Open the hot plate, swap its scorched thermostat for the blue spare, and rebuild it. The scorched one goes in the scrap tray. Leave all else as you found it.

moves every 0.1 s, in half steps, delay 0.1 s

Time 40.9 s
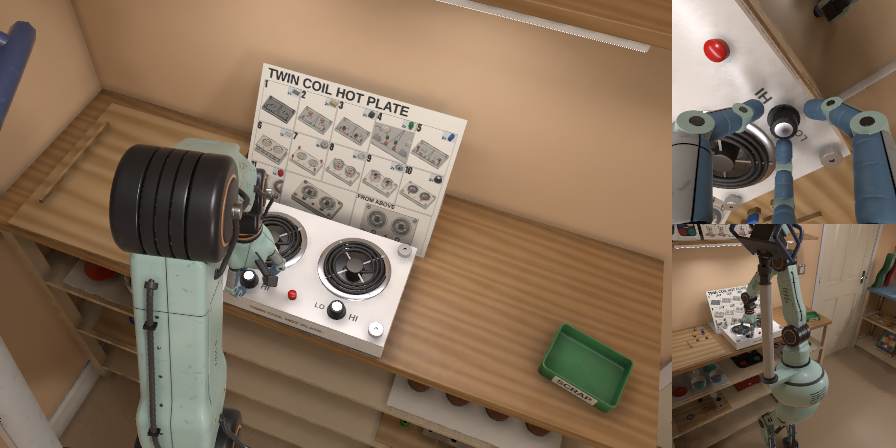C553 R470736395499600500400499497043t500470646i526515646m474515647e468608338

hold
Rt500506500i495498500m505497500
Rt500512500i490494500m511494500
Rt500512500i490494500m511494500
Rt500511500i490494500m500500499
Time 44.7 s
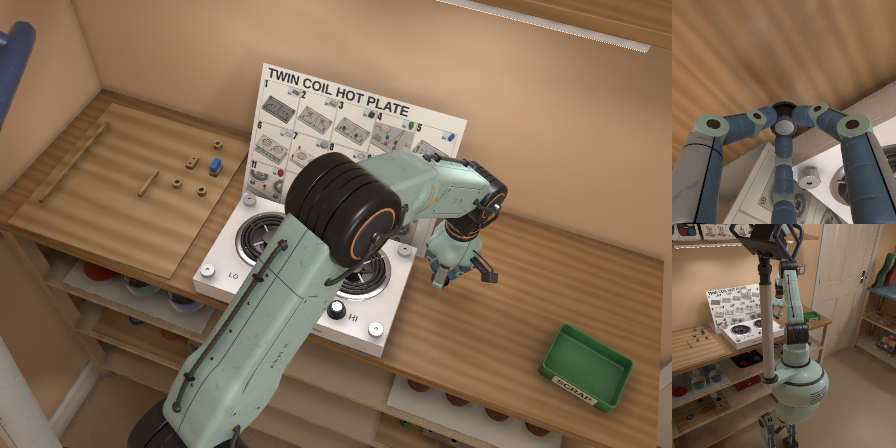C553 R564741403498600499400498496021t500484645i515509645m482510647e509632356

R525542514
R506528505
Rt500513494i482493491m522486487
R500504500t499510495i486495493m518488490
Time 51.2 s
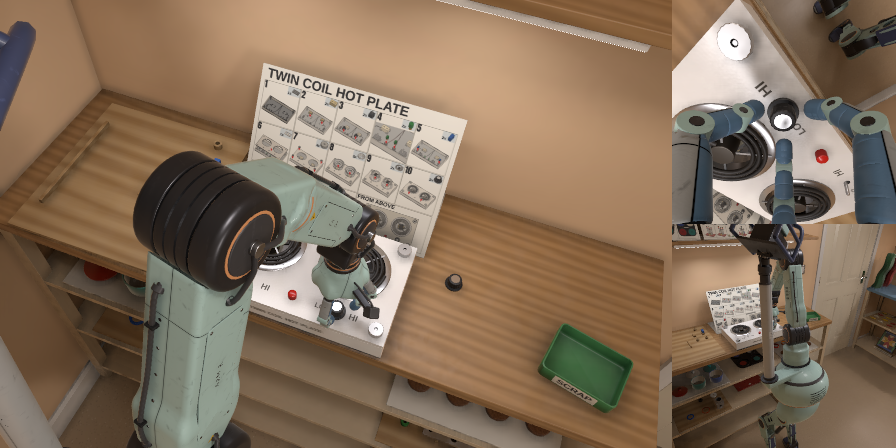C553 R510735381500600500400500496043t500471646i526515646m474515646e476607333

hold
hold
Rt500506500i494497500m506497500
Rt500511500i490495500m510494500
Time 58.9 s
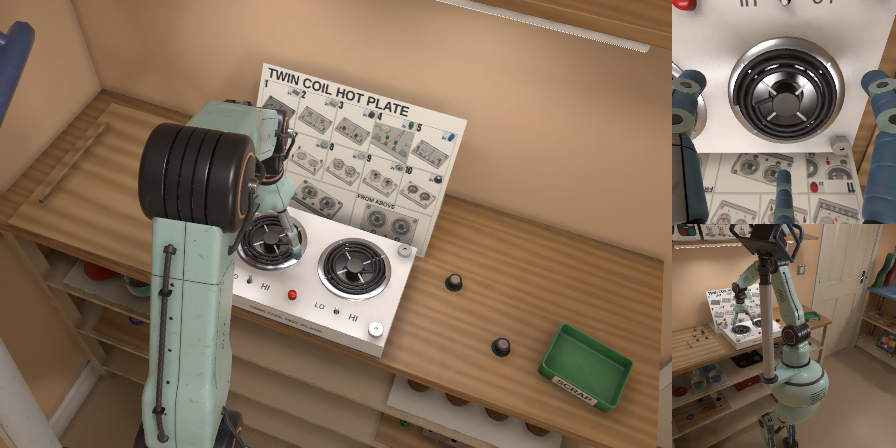C553 R478729420501600500437501578142t500418647i571541646m429541647e470614351

R500500500
hold
R500506500
R500526500
R498544501501500502500
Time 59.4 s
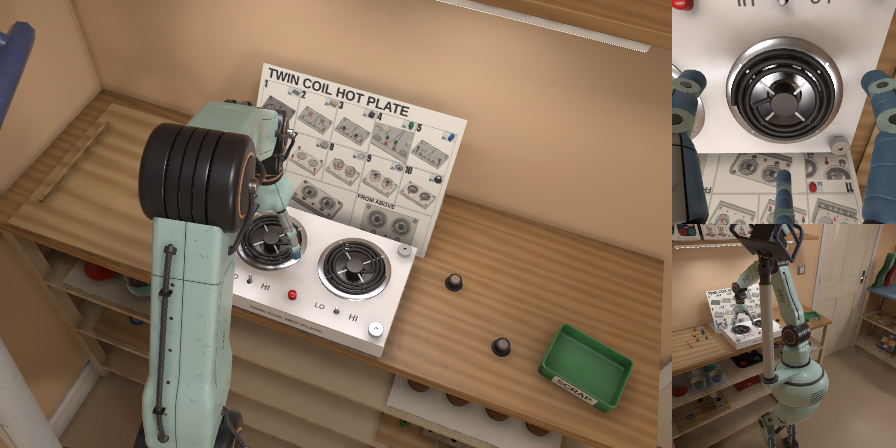C553 R478729420500600500437500578142t500418647i571541646m429541647e470614351

R497544502
R498534501
R500518500
hold
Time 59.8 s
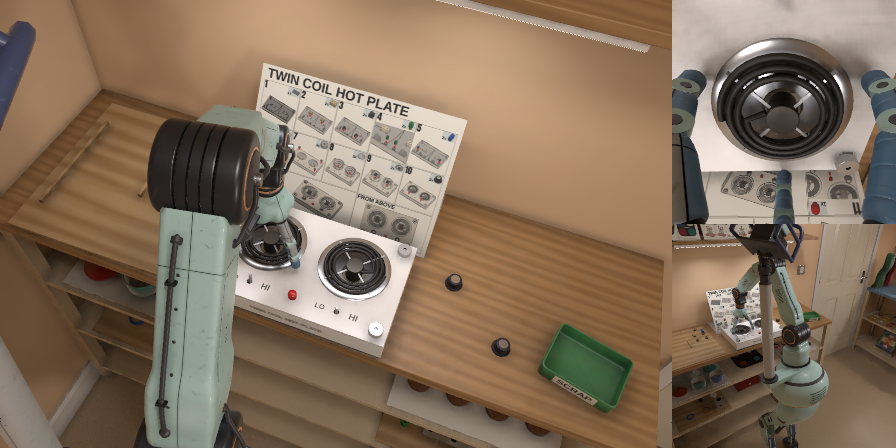C553 R478738421500600500437500578142t500418647i571541646m429541647e471617356

hold
Rt500501500i499499500m501499500
Rt500512500i489494500m510494500
hold
Rt500511500i490494500m509495500
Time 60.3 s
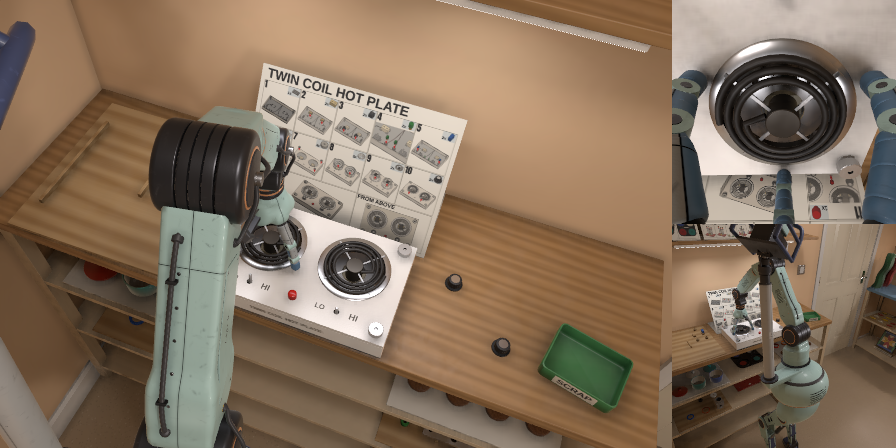C553 R478738421500600500437500578142t500421647i568539647m432539647e471617356

Rt500496500i490494500m509495500
Rt500496500i499499500m501500500
R500498500t500509502i484491502m516491502
R502494499t500525503i469483500m531483501
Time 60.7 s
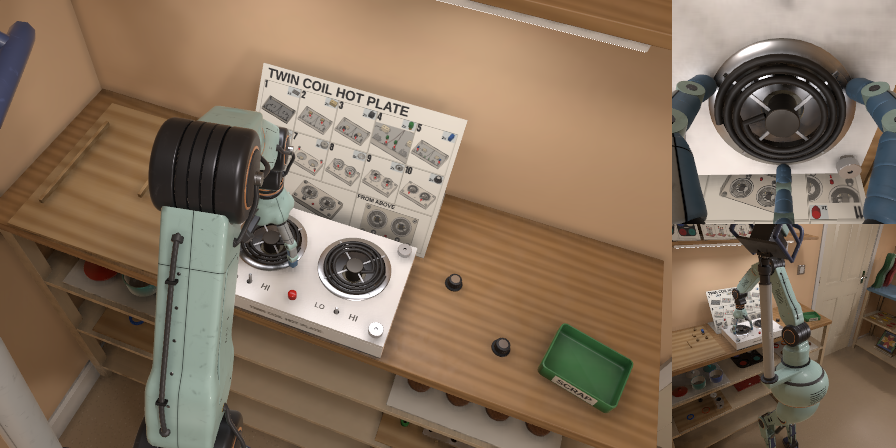C553 R478738421500600500437500578127t500425647i560534646m439535646e471617356

R502492499t500532502i459477497m541477498
R502492499t500528501m541477497
R502490499
R502478499
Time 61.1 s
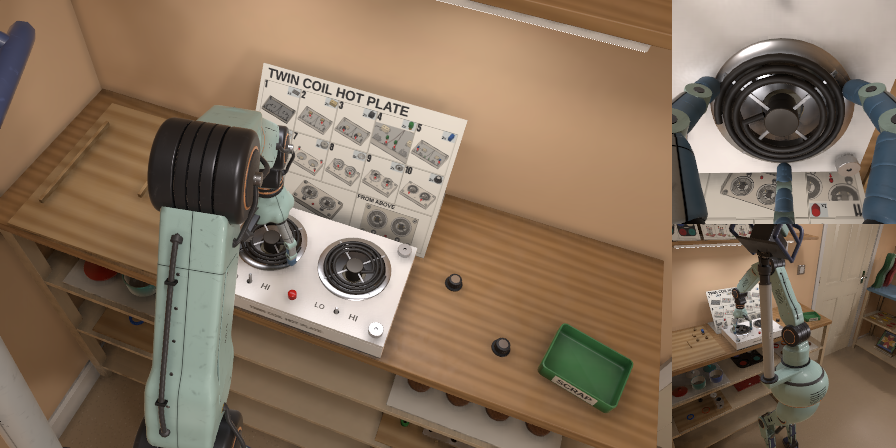C553 R478737421500600500437500578121t500430648i557533647m441535647e471617356

R500456500m539476497
R500442500
R499438498
R500452500
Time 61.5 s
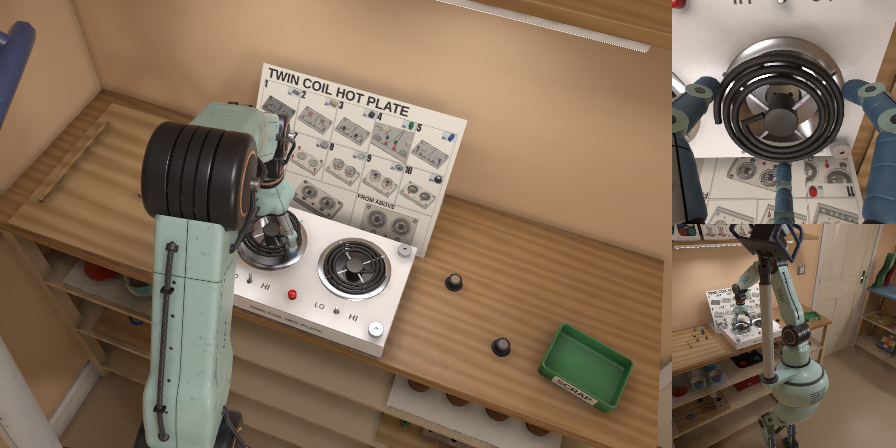C553 R478729421500600500437499578121t500429648i557533647m441534647e470614351

R500478500
hold
hold
hold
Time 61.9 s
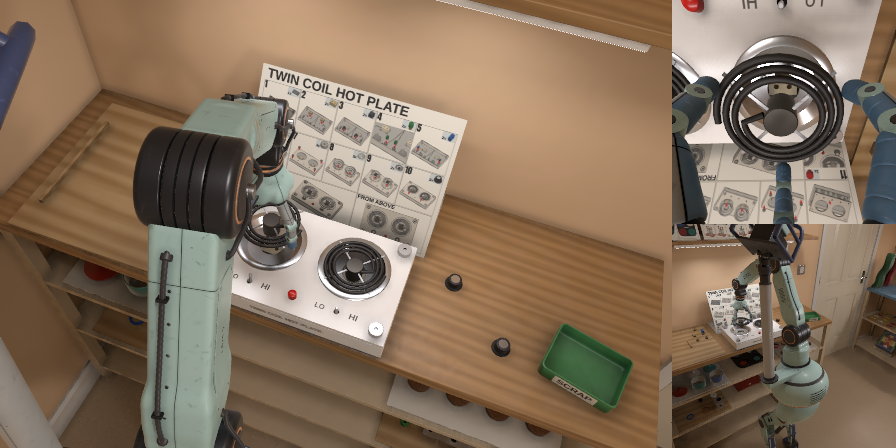C553 R478723421500600500437500578121t500429648i557533647m440534647e470613348

R497498500
R481498504504506495500
R459496512509514489500
R430496519517522483500
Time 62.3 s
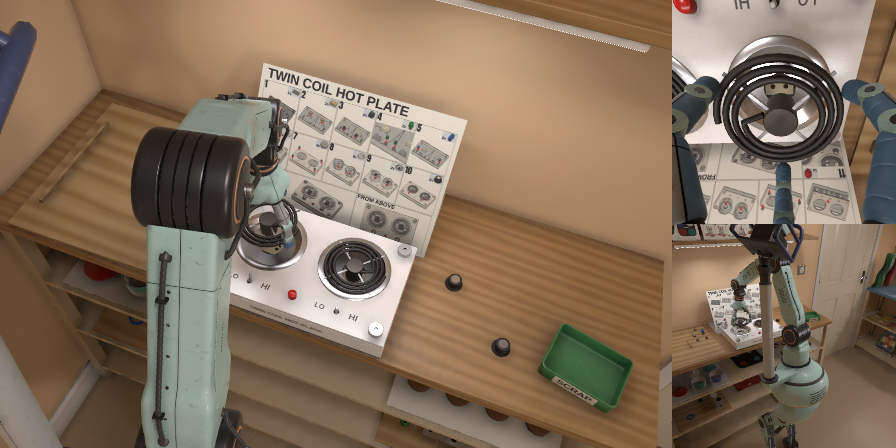C553 R475723421502600502440500580121t500429648i557533647m440534647e469612348

R404498525524528478500
R391506527528532474500
R388518529531534475500
R389530531534532478500
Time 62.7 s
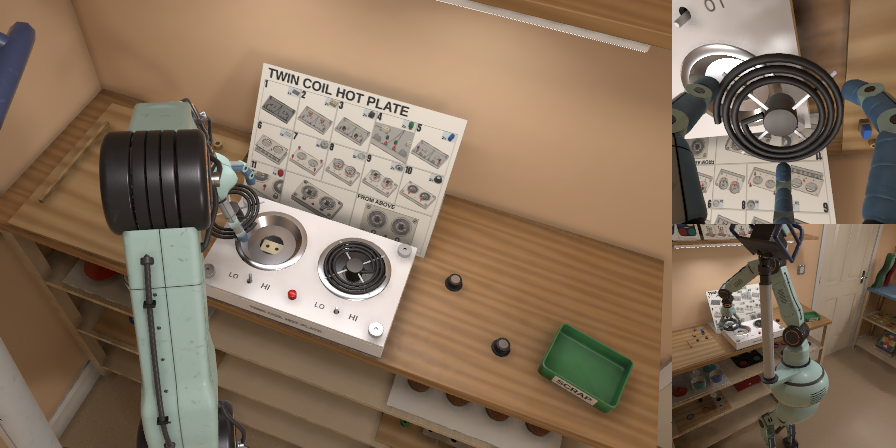C553 R455724427523596518457493590121t500429648i557533647m440534647e461612348

R395540529533530481500
R409548524531526485500
R427554518526520488500
R457552512517512493500
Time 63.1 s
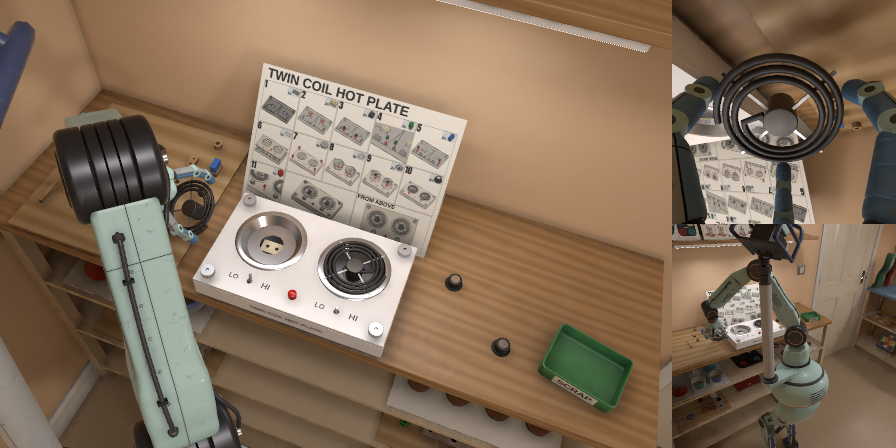C553 R434733434541585532474477594121t500429648i557532647m441534647e445619358

R481546504508506497500
R494530502
R500516500503500500500
hold
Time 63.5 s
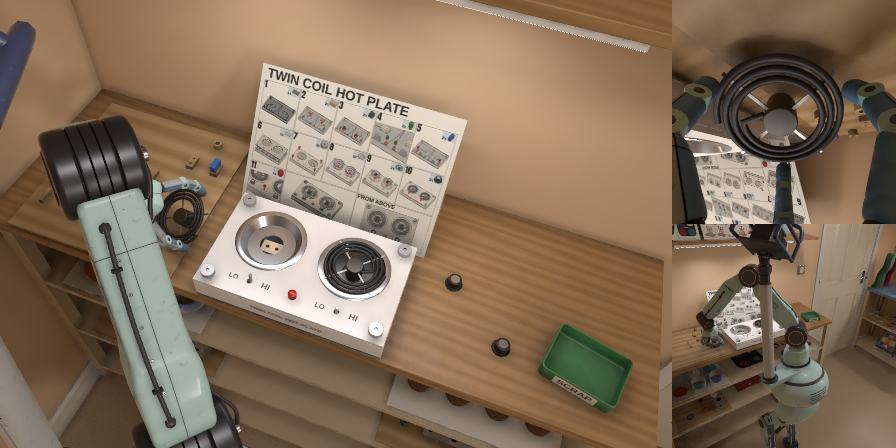C553 R430742435544582535478472593121t500429648i557532647m441534647e437626364

hold
R500498500
hold
R500500500t500522502i472484499m530482500
Rt500507501i490495501m510494501
R500502500t500499500i501501500m499501500
R500500500t500497500i502502500m497502500
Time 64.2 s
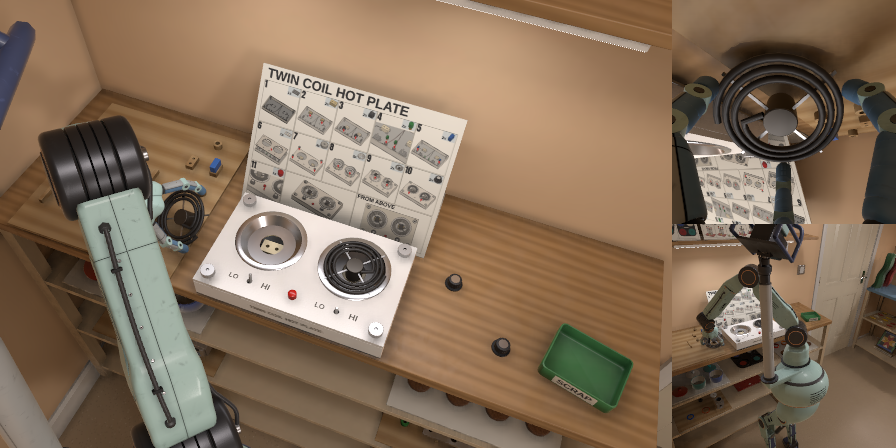C553 R430742435544582536478471593122t500428648i557532647m440534647e437627365

Rt500495500i504502500m496503500
R499496498t500489499i513507500m490506500
R498496497i512507500
R494488495t500496499i507505499
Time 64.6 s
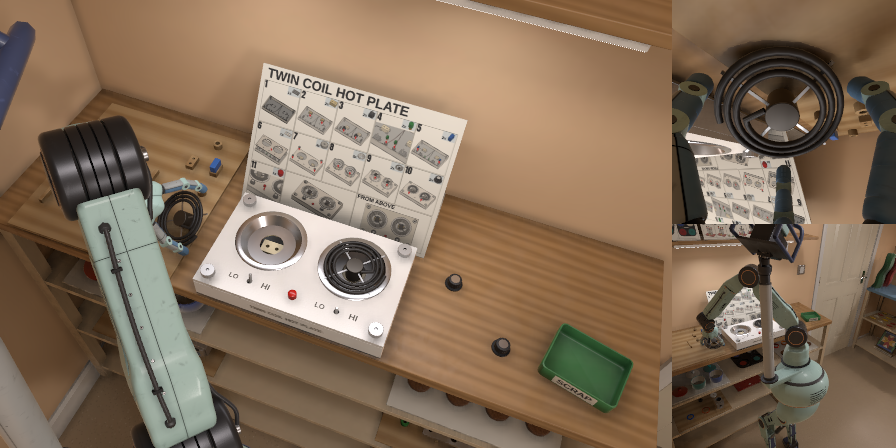C553 R430742435544582536478471593136t500421647i564536647m434537647e437626364

R491478491498502501500
R497466482500508507500t500502500
R512458476505520516500
R547460473507540530500
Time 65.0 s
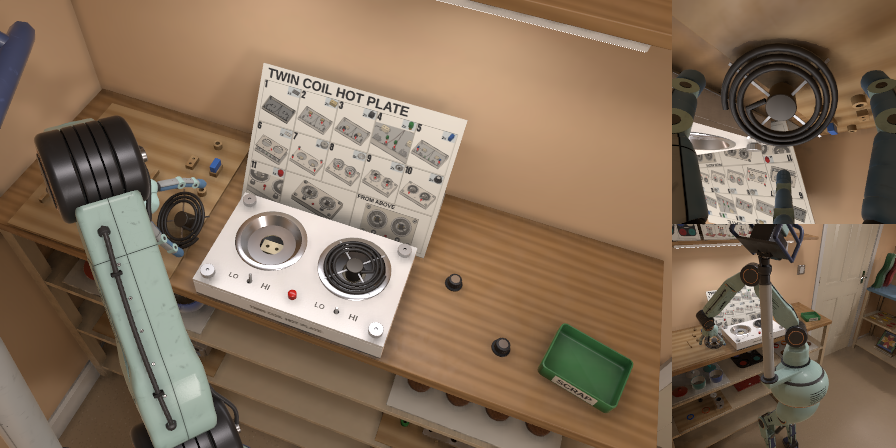C553 R429737433543583535481471594142t500418646i570541647m429541647e438624361

R582466473508560541500
R603472472507572544500
R612476471504576544500
R614482470502574540500
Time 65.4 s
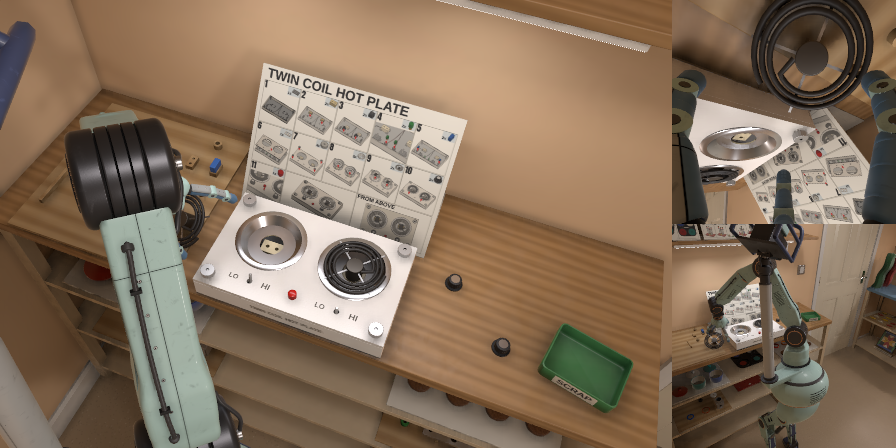C553 R444730426531592525528466590142t500418646i571541646m429541647e452615352

R614486470497568534500
R617490470494564529500
R618494469493562525500
R618496469492560523500
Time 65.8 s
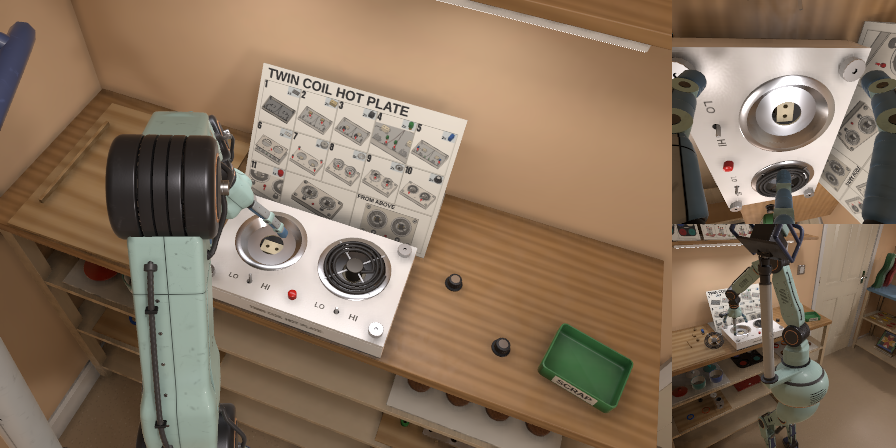C553 R468727419515598512577481561142t500418646i571541646m429541647e464610344

R618498469491554519500
R617504470491540511500
R615508468493528507500
R613512468495518504500
